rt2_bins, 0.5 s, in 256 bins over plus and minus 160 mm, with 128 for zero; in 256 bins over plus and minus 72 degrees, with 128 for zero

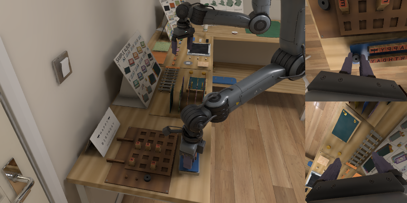R 340 -272 210, 0 0 -100, 71 71 0, 94. L 237 369 51, 0 0 -100, -26 -96 0, 24. Base. Camera 238 953 735, 18 -79 -58, -98 -20 -2

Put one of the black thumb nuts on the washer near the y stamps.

0 128 128 128 128 128 128 0 128 128 124 128 128 128 255 128 128 128
